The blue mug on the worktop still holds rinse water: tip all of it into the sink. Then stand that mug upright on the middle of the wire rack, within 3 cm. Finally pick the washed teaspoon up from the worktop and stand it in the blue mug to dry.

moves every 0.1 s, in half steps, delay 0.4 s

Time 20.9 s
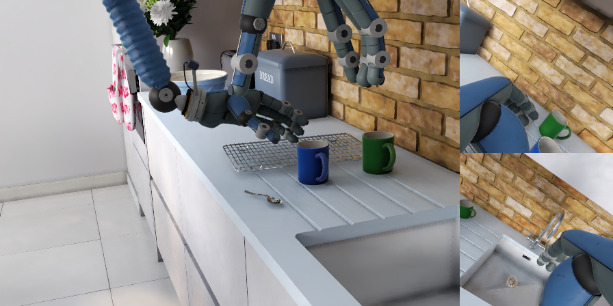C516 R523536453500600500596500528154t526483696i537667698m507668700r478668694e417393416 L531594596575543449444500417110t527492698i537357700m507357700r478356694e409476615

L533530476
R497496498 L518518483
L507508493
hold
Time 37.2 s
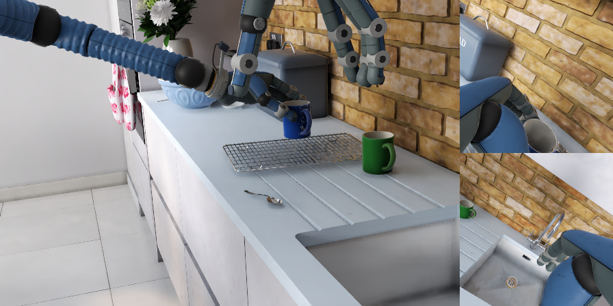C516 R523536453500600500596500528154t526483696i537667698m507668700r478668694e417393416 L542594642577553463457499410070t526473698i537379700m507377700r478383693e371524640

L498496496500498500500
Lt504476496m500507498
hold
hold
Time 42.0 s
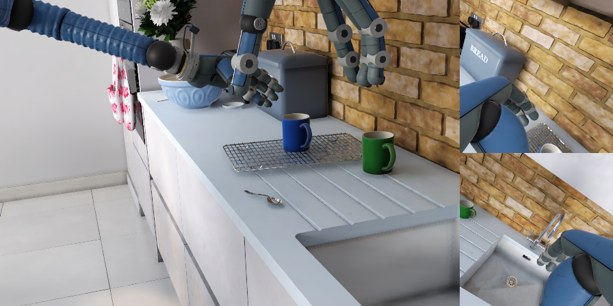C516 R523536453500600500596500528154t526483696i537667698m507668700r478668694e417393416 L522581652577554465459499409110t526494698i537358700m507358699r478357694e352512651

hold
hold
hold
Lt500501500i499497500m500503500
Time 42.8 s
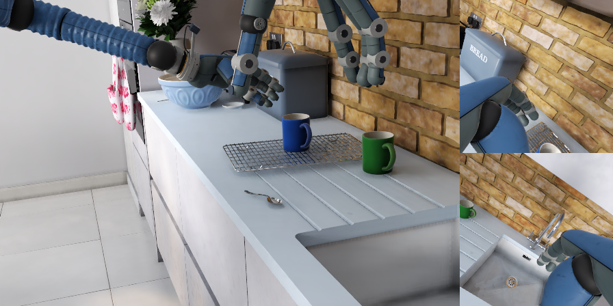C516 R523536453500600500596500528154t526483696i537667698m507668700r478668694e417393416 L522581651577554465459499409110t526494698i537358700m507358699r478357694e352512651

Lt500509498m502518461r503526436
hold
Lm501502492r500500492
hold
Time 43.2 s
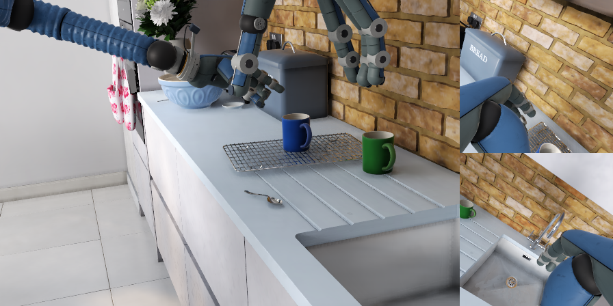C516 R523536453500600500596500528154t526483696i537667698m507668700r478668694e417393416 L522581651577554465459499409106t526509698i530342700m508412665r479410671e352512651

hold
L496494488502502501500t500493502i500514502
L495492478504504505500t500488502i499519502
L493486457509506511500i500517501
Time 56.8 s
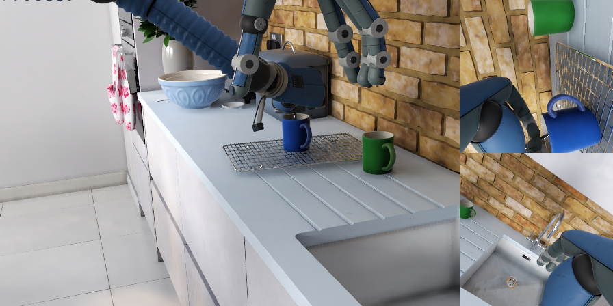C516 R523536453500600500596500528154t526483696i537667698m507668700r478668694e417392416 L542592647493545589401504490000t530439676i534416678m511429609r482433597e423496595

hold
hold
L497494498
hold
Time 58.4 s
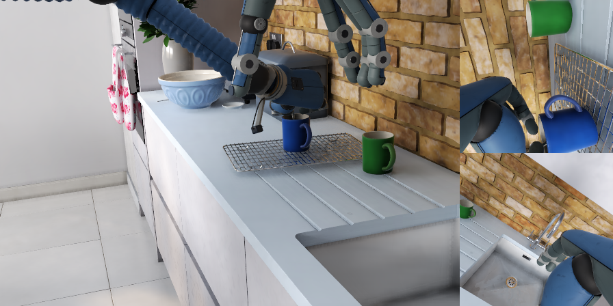C516 R523536453500600500596500528154t526483696i537667698m507668700r478668694e417392416 L542593647494546589401505490011t530452677i532400678m511429612r482435602e423497596

hold
hold
hold
L497494498
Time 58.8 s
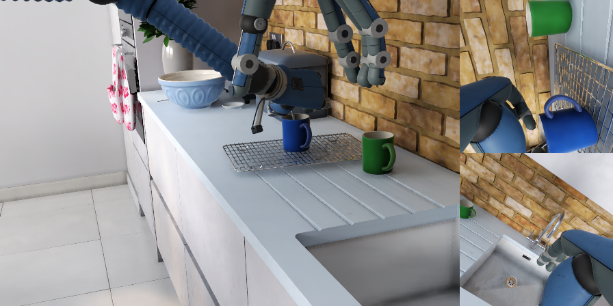C516 R523536453500600500596500528154t526483696i537667698m507668700r478668694e417392416 L542593647494546589401504490023t529459677i531392678m511429617r482435606e423497596

hold
L497490493
L496486488
L499476473
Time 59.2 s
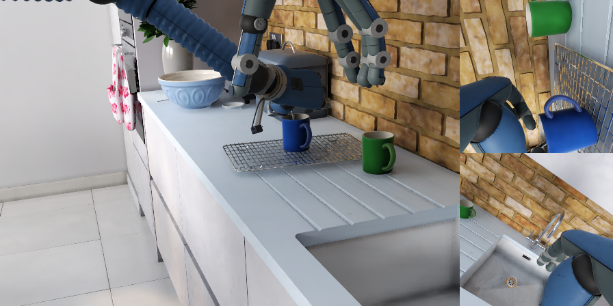C516 R523536453500600500596500528154t526483696i537667698m507668700r478668694e417392416 L542593647494546589401505490022t529458676i531392678m511430619r482435606e423497596

L500466457
L502448439
L503432426e513476473
L503418416
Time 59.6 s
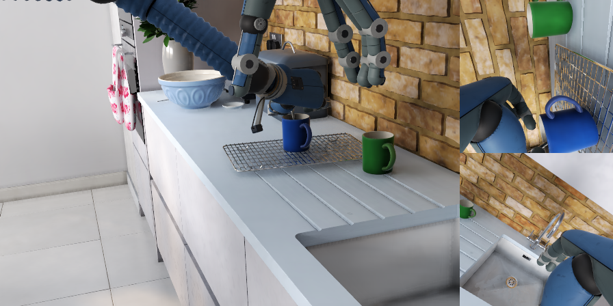C516 R523536453500600500596500528154t526483696i537667698m507668700r478668694e417392416 L542592646494546589401505491021t529458676i531392678m511430619r482435606e423496596

L503412411
L505414417
L503424426
L502440442
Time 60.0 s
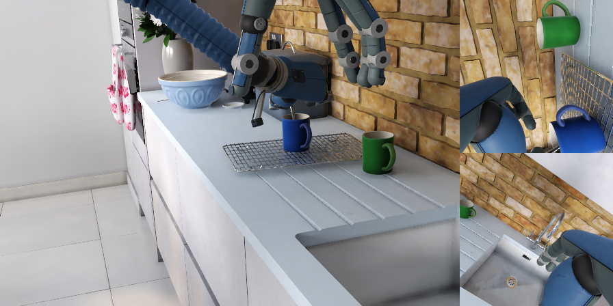C516 R523536453500600500596500528154t526483696i537667698m507668700r478668694e417392416 L543585637495546589401505491021t529458676i531392678m511430619r482435606e424490594

L500458460
L499474476
hold
hold
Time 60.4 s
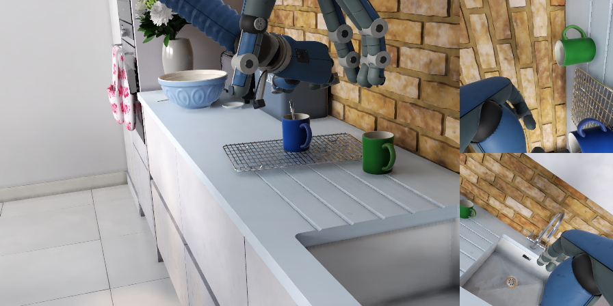C516 R523536452500600500596500528154t526483696i537667698m507668700r478668694e417392416 L544571622495546589400505492021t529458676i531392678m511430619r482435606e425480590

L496494502
hold
hold
hold
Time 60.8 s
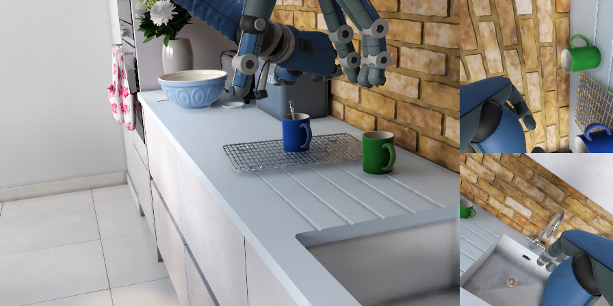C516 R524536452500600500596500528154t526483696i537667698m507668700r478668694e417392416 L544566617494546589401504491021t529458676i531392678m511430619r482435606e426477588

hold
hold
hold
hold
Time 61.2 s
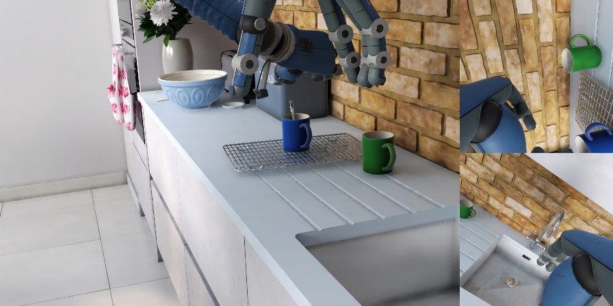C516 R524536452500600500596500528154t526483696i537667698m507668700r478668694e417392416 L544566617494546589401504490021t529458676i531392678m511430619r482435606e426477587

hold
hold
hold
hold
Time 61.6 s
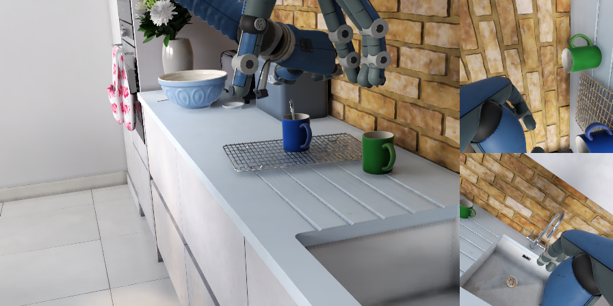C516 R524536452500600500596500528154t526483696i537667698m507668700r478668694e417392416 L544566617494546589401504490021t529458676i531392678m511430619r482435606e426477587

hold
hold
hold
hold
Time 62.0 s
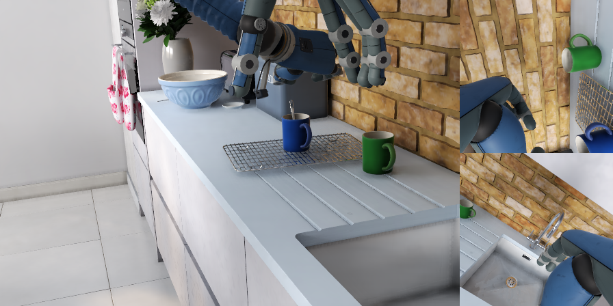C516 R524536452500600500596500528154t526483696i537667698m507668700r478668694e417392416 L544566617494546589401504490021t529458676i531392678m511430619r482435606e426477587

hold
hold
hold
hold
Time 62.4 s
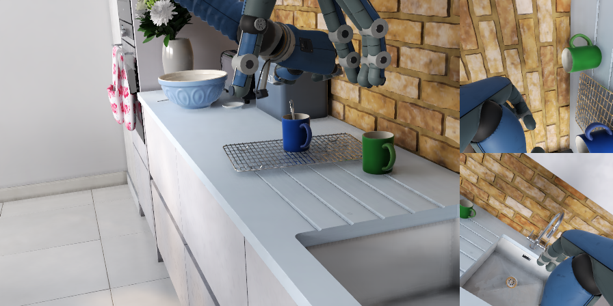C516 R524536452500600500596500528154t526483696i537667698m507668700r478668694e417392416 L544566617494546589401504490021t529458676i531392678m511430619r482435606e426477587

hold
hold
hold
hold
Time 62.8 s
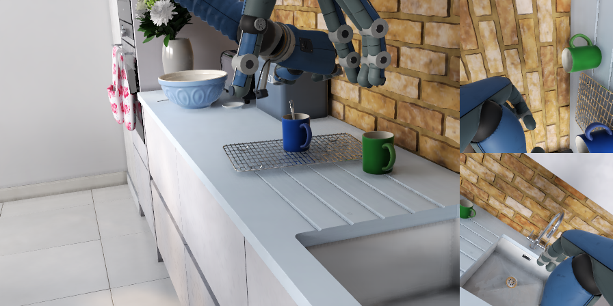C516 R524536452500600500596500528154t526483696i537667698m507668700r478668694e417392416 L544566617494546589401504490021t529458676i531392678m511430619r482435606e426477587

done
